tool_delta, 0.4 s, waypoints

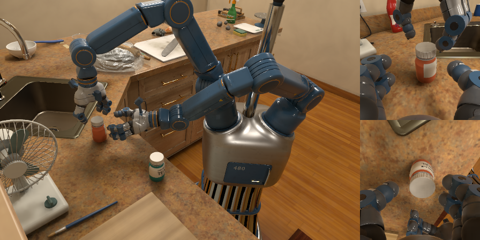R -270 526 726, 0 100 0, 55 0 84, 56, tips 0 -40 115, 15 38 117, -15 39 118. L -188 553 714, -99 14 -2, -2 0 100, 73, tips 0 49 116, 15 -47 118, -15 -48 117. Camera 641, 4 60 80, 100 -6 0

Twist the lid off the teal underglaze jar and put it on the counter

R441494472500500467499t500500500i500500500m500501500 L537462432512499499501t500500500i500500500m500500500
